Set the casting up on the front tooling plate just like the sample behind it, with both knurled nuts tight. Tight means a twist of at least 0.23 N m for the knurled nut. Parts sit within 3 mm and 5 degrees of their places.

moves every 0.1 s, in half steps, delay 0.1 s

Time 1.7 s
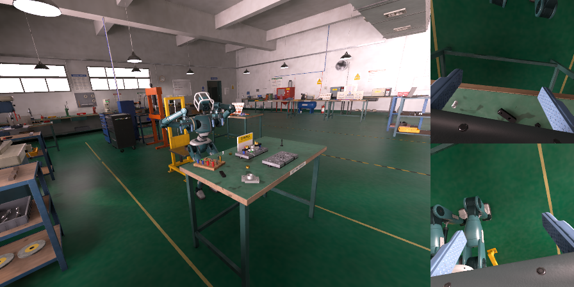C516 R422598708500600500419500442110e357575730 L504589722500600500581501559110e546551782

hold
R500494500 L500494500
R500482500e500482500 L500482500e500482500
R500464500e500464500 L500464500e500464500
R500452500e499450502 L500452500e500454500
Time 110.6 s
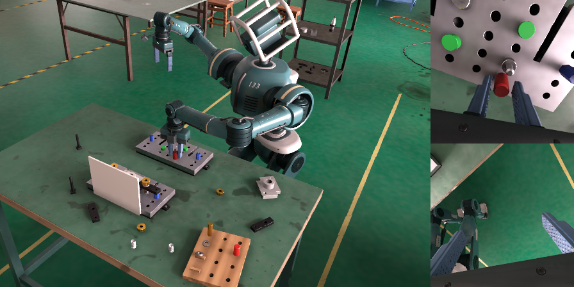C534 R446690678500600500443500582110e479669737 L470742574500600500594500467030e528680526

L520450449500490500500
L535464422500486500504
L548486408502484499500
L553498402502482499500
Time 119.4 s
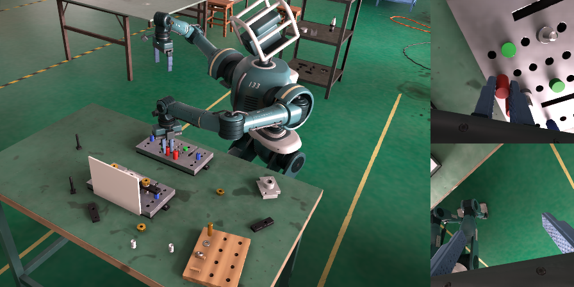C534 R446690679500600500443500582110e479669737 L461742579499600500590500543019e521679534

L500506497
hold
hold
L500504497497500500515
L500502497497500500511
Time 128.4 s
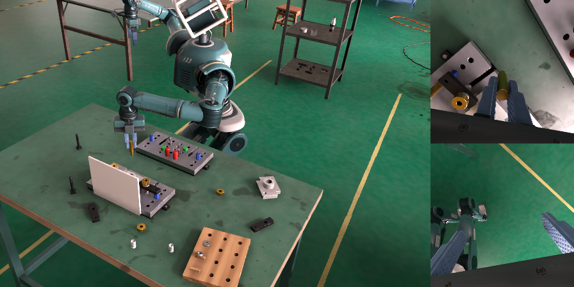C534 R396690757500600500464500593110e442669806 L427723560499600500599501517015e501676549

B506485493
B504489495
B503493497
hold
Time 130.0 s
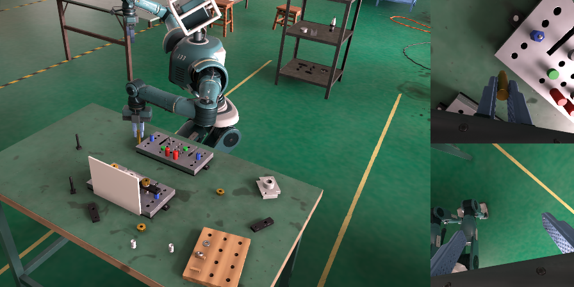C534 R393690765500600500466500594110e440669813 L432730589499600499600501496015e499678554

L510524518
hold
L500500500
hold
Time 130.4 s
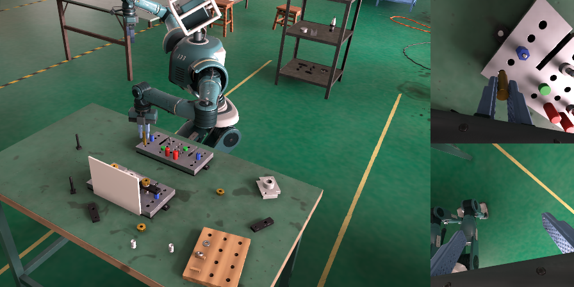C534 R393690764500600500466500594110e440669813 L435735594499600500600501492015e499680554

L500500500
hold
L500500500
L498502497
L498504497
L499504498
L502504499
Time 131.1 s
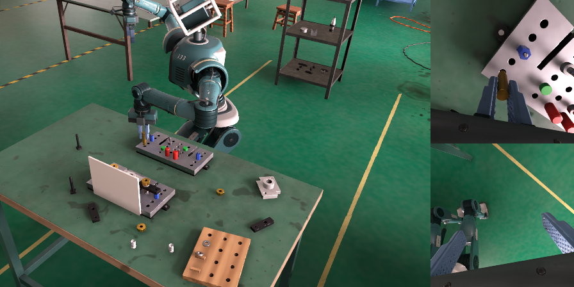C534 R393690764500600500466500594110e440669813 L435736594499600500600501492015e499680554

L502508499
L500510500
L498512501
L500512500
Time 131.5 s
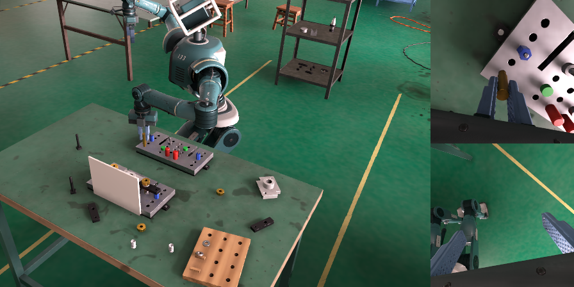C534 R393690765500600500466500594110e440669813 L435737594499600500600501492015e499680554

L500510500
L500510500
L500510500
L500508500
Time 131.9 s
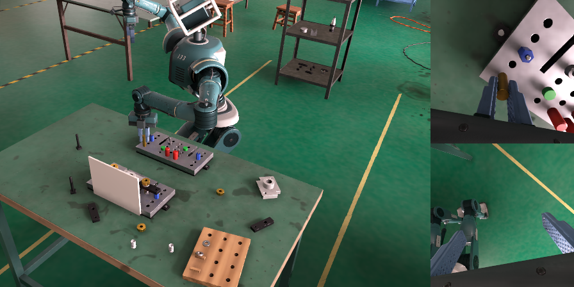C534 R393690764500600500466500594110e440669813 L435740594499600500600501492015e499681554

hold
hold
L500500500
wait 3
L500500500500500500515
L500500500500500500511
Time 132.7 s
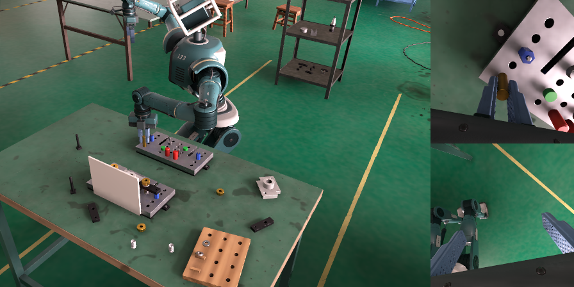C534 R393690764500600500466500594110e440669813 L435740594499600500600501492015e499681554

hold
hold
L500492500
L500476500
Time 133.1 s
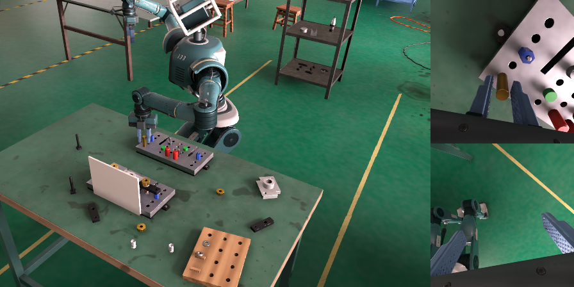C534 R393690764500600500466500594110e440669813 L435740594499600500600501492026e499681554

L496452501500498500500
L486426500500496500500
L464422501500490500500
L430450501500478500500
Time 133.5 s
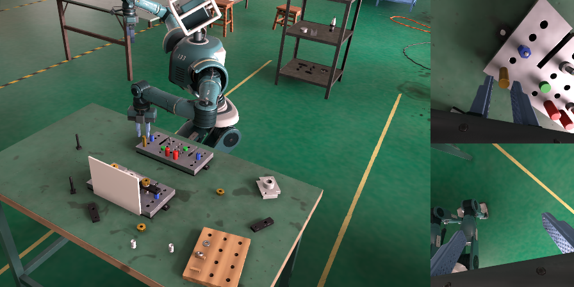C534 R393690764500600500466500594110e440669813 L434731594499600500600501493026e498679554

L403482502499468498500
L392500500499466498500e403482522
L390502499500464500500
L391504501501464502500
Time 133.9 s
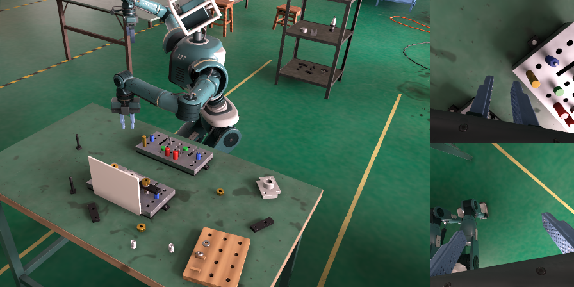C534 R393690764500600500466500594110e440669813 L416724594500600500599500513026e481675557

L390506504501464502500
L391506501498466501500
L388504498498466501500
L390504496498464501500
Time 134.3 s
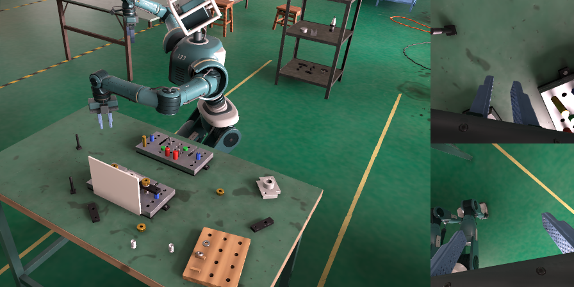C534 R393690764500600500466500594110e440669813 L393725595500600500593500537026e462674565

L394506499498466501500
L401512498498468501500
L418524499500474503500
L452538497500484503500
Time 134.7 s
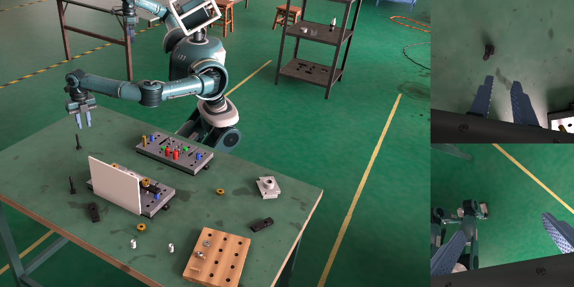C534 R393690764500600500466500594110e440669813 L371726595501600500581499559026e444675580

L478538496497492502500
L493524497
hold
hold
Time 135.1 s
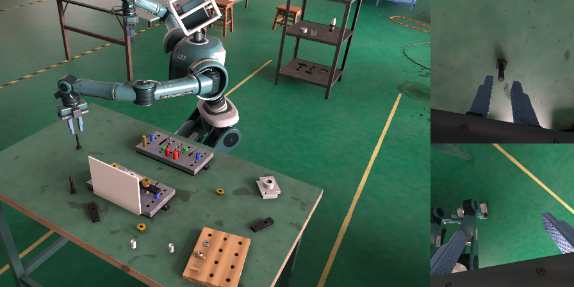C534 R393690764500600500466500594110e440669813 L365732595500600500576500565026e439678585

hold
L499506498501508502500
L499516498503516500500
L497546500502514499500
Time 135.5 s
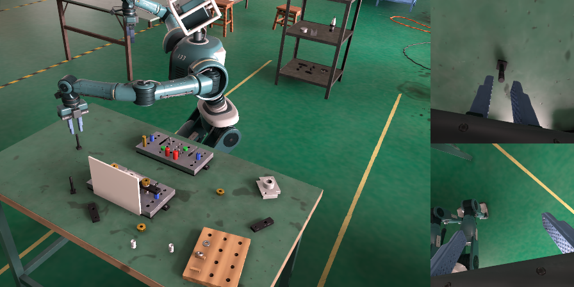C534 R393690765500600500466500594110e440669813 L364733595499600500577501564026e439678585

L496570501
L496566501
L500542500
L502518499
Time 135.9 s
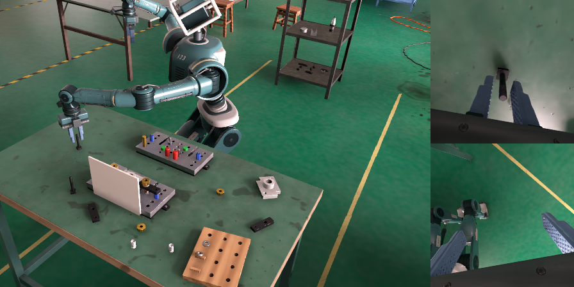C534 R393690764500600500466500594110e440669813 L364744595500600500581500559026e438684586

hold
hold
L500500500498500501474
hold
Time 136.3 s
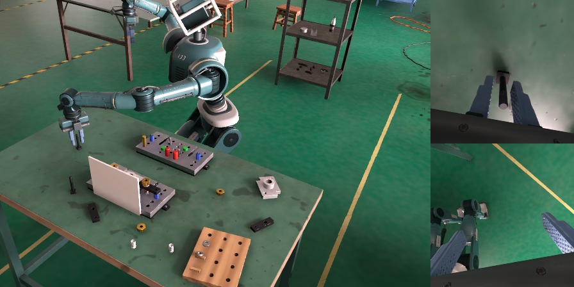C534 R393690764500600500466500594110e440669813 L364746594500600500581500559026e438685586

L500500500500500500500
hold
hold
hold
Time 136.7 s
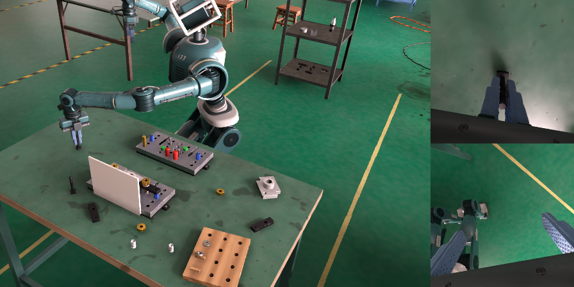C534 R393690764500600500466500594110e440669813 L364746594500600500581500559009e438685586

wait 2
L509482506
L522460511500498500500
L547442521500496500500e535462459
L569436532500496500500e549456448
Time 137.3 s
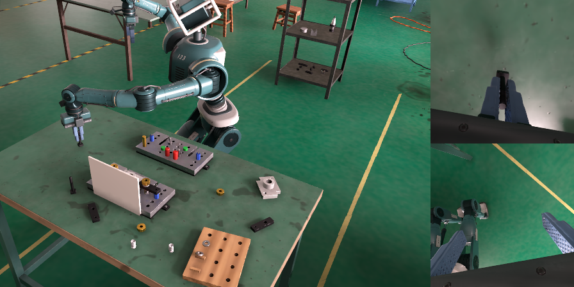C534 R393690764500600500466500594110e440669813 L367741596499600500580501559009e440683583

L582438537502494499500
L586444540502494499500
L591452543502494499500
L595460546500492497500
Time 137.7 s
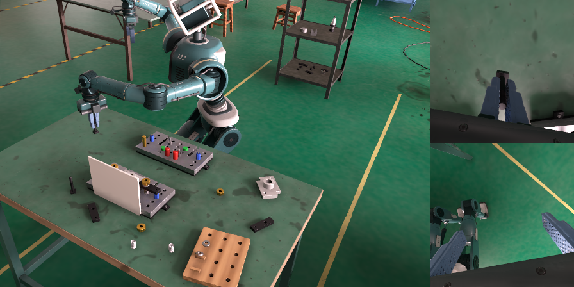C534 R393690764500600500466500594110e440669813 L384729604498600500578501562009e451675573

L599470548500492497500
L597478547500492497500
L581484539
L559488529502496499500
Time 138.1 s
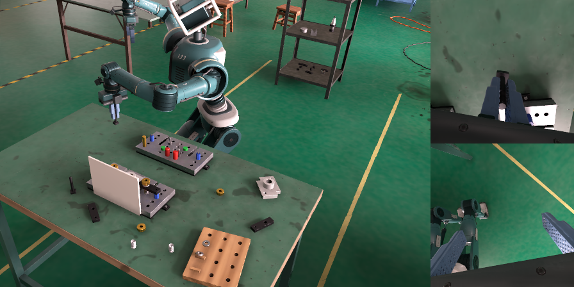C534 R393690764500600500466500594110e440669813 L404723613499600499575501567009e461672566

L531494517e512488496
Le504492499
L501500502
hold
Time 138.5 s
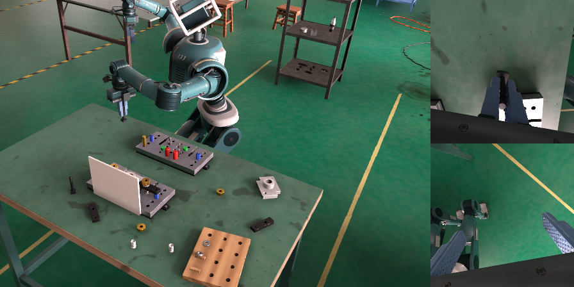C534 R393690765500600500466500594110e440669813 L410722616499600500574500567009e464670565

B499500501
B494504506
B484511515
B472519525
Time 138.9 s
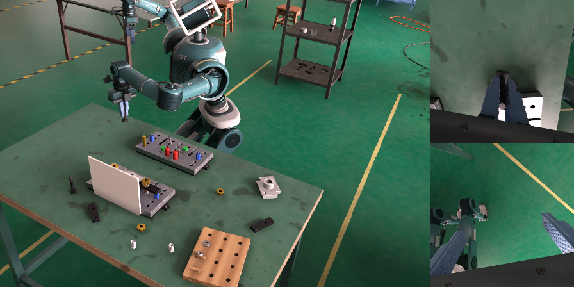C534 R393690763500600500465500594110e440669812 L412722615500600500573500568009e466670564

B461525534
B454528540
B450530544
B449531544
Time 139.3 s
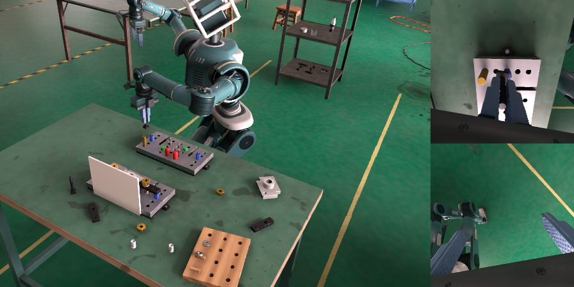C534 R406690749500600500455500589110e446669803 L440722603500600500566500576009e495670559

B452529541
L500500500 B459526537
B468520529
L497500500499500498500 B479513519
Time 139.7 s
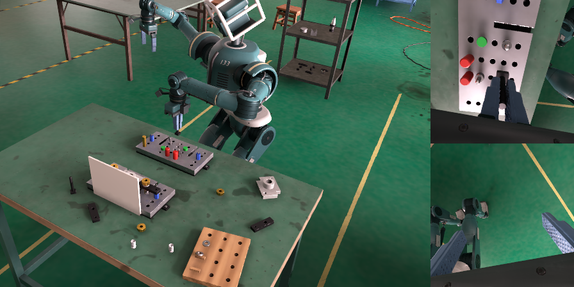C534 R423689734499600500445500583110e456669793 L474722594499600500556500583009e535670556

B490506509
hold
hold
hold
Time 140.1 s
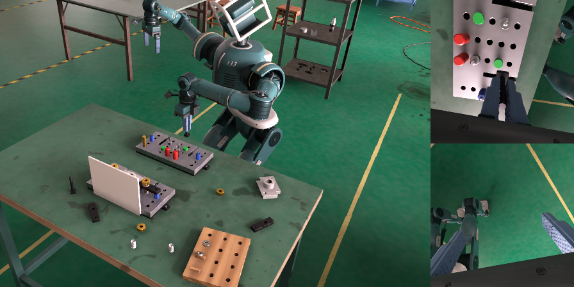C534 R426690731500600500443500582110e459669790 L480722592500600500554500584009e546670556

hold
L500500500
hold
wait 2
L516512509500498500500
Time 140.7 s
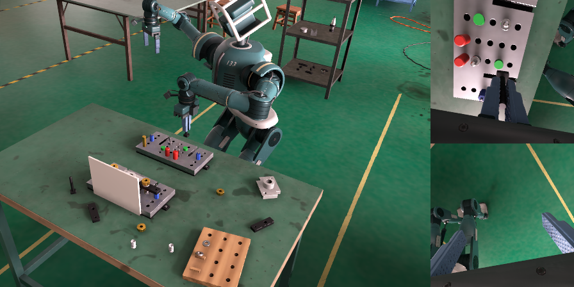C534 R426690731500600500443500582110e459669790 L480722592500600500554500584009e545670556

L534526520
L555542530500496500500
L566556535500494500500
L556566531
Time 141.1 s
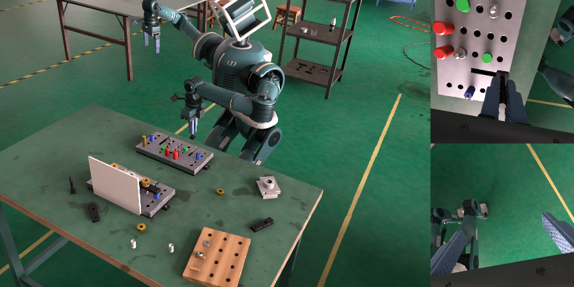C534 R426690731500600500443500582110e459669790 L488729597500600499552501585009e549672555

L538568522
L518564512
L507552503500498500500
L500530500
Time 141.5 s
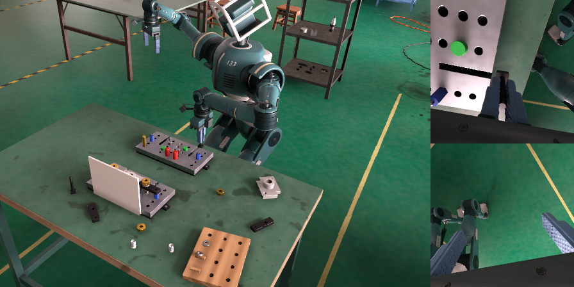C534 R426690731500600500443500582110e459669790 L495742601500600500551500586009e553679554

hold
hold
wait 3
L496498498500502500500
L494496495
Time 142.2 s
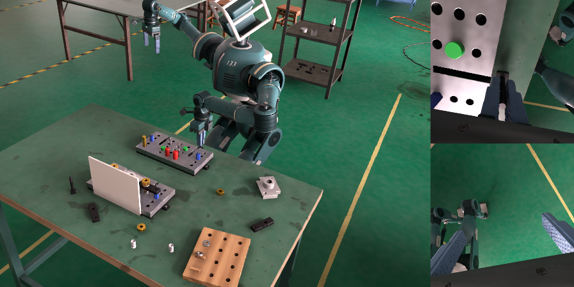C534 R426690731500600500443500582110e459669790 L495745601500600499550501586009e553681554

L495496496
L498498497
hold
L498498497e498492501
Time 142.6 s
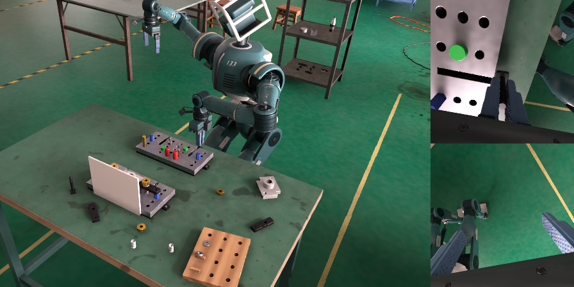C534 R426690731500600500443500582110e459669790 L494744600500600499551501586009e553681554

L497498495
L495498493
L496500491
L496500491
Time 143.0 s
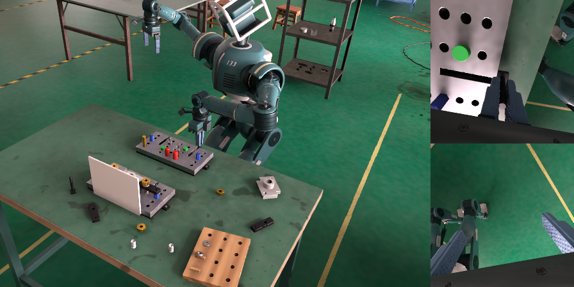C534 R426690731500600500443500582110e459669790 L494744599500600500551500586009e553680554

L494498492
L494498492
L494498492
L494498492
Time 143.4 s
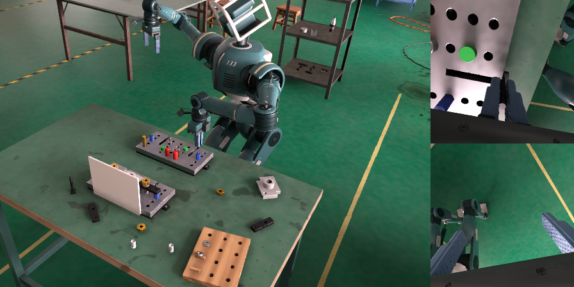C534 R426690731500600500443500582110e459669790 L493744597500600500551500586009e553680554

L494498492
L494498492
L495498493
hold
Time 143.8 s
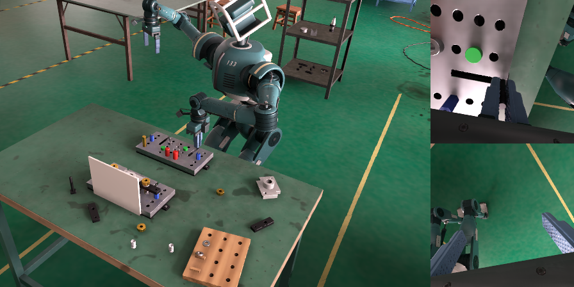C534 R426690731500600500443500582110e459669790 L492744596500600500551500586009e553680554

hold
hold
L489498481
L480498465
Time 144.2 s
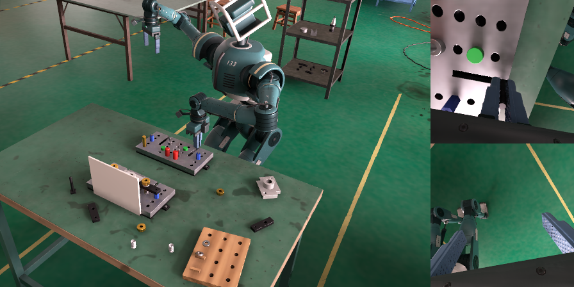C534 R426690731500600500443500582110e459669790 L492744595500600500551500586009e553680554

L475498454
L473496451
L475498454
L479498463
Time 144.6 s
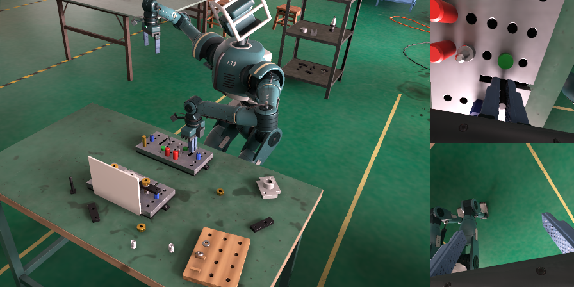C534 R426690731500600500443500582110e459669790 L486744586500600500551500586009e554680554

L486498473
L489498481
hold
hold
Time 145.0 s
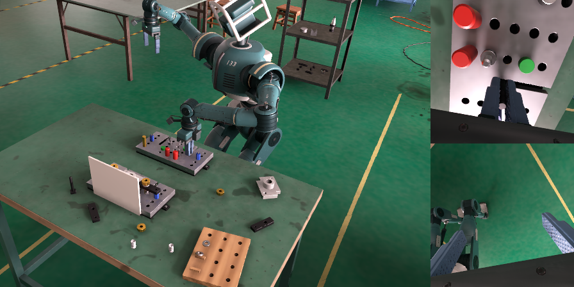C534 R426690731500600500443500582110e459669790 L484744581500600500551500586009e553681554

hold
L500500500500500500500
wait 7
L500500500500500500514
L500500500500500500513
hold
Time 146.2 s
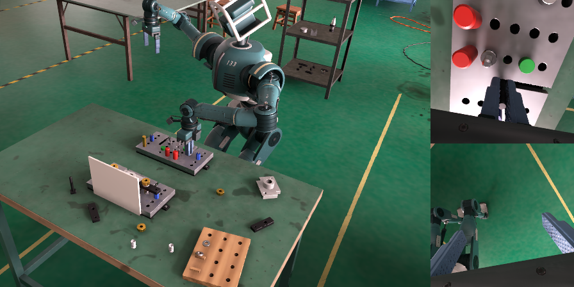C534 R426690731500600500443500582110e459669790 L484744581500600500551500586011e553681554

hold
L500496500
L497480500498498501500
L496458498
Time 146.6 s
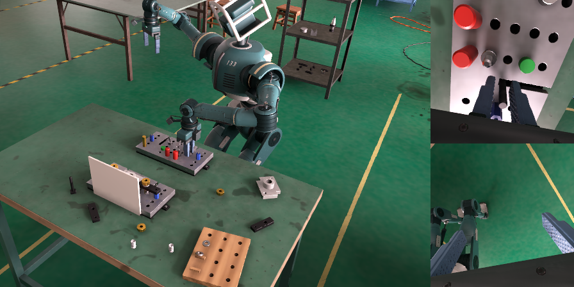C534 R426690731500600500443500582110e459669790 L484744581500600500551500586022e553680554

L498432490498496501500
L500422476500490500504
L503452452500478500500
L503490432500468500500
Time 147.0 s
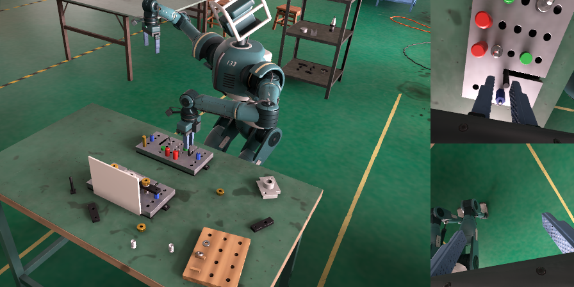C534 R426690731500600500443500582110e459669790 L483732578499600499548501588026e554676554

L507510422500464500500
L506512428500466500500
L504510443499472498500
L502508462499482498500
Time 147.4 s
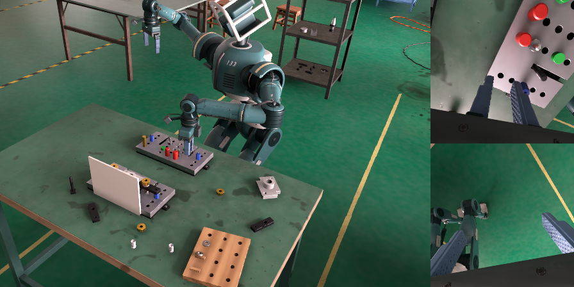C534 R426690731500600500443500582110e459669790 L484731564499600500525501597026e559677553

L502506479
hold
L500500500
hold
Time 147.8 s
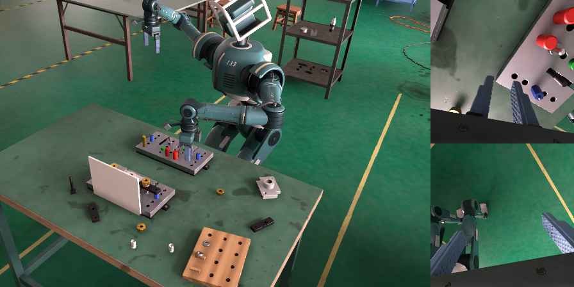C534 R426690731500600500443500582110e459669790 L484732558500600499518501598026e559678553

L500500500500498500500
L500500500
B503499496
B510497485
B520493470
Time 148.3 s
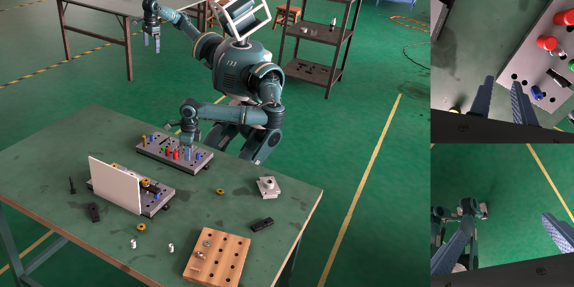C534 R426690732500600500443500582110e459669790 L484732559500600499517501599026e558678553

B529489456
B537486443
B542484434
B546482428
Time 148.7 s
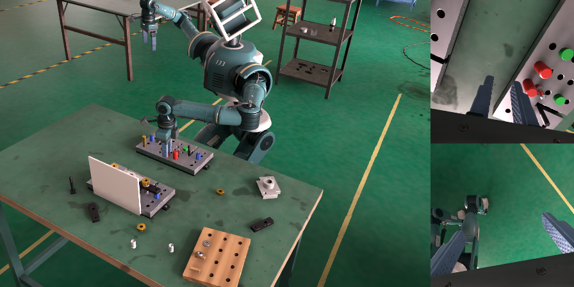C534 R421690742500600500453500588110e461669796 L458732563500600499529501596026e531678549

B548481426
B548481426
B545483431
B540485437
